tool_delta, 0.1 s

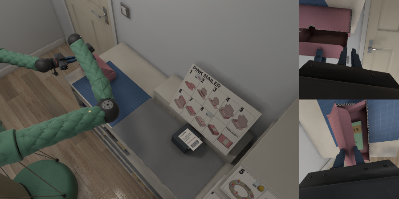R -378 1103 1053, 23 95 20, -72 30 -63, 28. L -507 1131 1093, 73 33 59, -59 -12 80, 14. Base. Camera 1253, 0 83 56, 100 0 0

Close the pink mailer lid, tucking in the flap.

R501517515519500500499 L491521496511524525500 B500500500
